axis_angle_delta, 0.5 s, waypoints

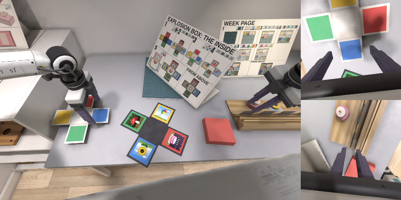R 359 -475 125, 14 0 -99, -99 2 -14, 28. L 481 174 79, 0 0 -100, 99 -11 0, 108. Base. Head -10 54. Camera 142 -13 565, 58 -10 -81, -17 -98 0

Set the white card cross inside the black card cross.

right position: -0.3 -1.9 -1.2; rotation: 0.01 -0.03 -1.00 8.9
left position: 0.0 0.0 0.0
base: 0.0 0.0 0.0
head: 0.0 -0.1
